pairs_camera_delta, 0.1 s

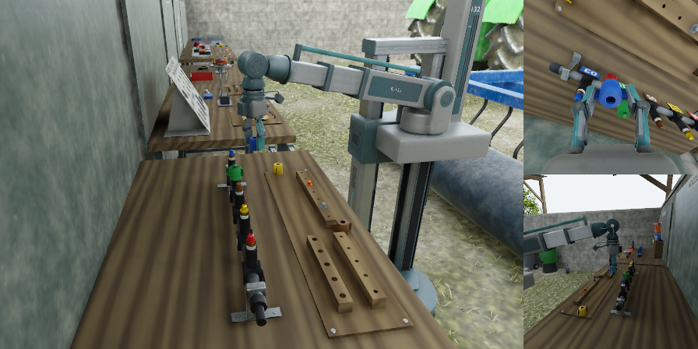R -22 -97 1113, 2 91 42, 60 32 -73, 49. Camera 568, -1 -91 -41

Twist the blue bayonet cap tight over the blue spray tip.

position x=-54 y=-14 z=+22 rotation rx=+0.1 ry=+2.0 rz=+1.2 grip=-10
